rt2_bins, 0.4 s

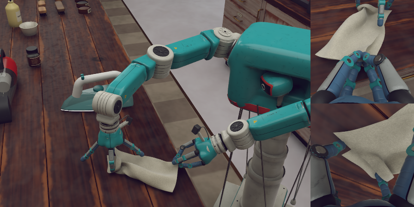R 633 -411 13, 2 2 -100, 82 57 3, 79, tips 0 -46 123, 96 0 108, 0 46 123, -94 0 111. L 564 -211 37, 44 -75 -49, -44 -66 62, 0, tips 0 5 124, 7 0 127, 0 -6 126, -6 0 125. Camera 1320 116 819, -73 -39 -57, -48 88 0

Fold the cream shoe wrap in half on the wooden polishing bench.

0 130 129 128 129 127 123 94 128 122 129 129 128 128 128 135 130 128 128 128 128 128 128 128 128 128 255 128 128 128 128 128 128 128 128 128 128 128 128
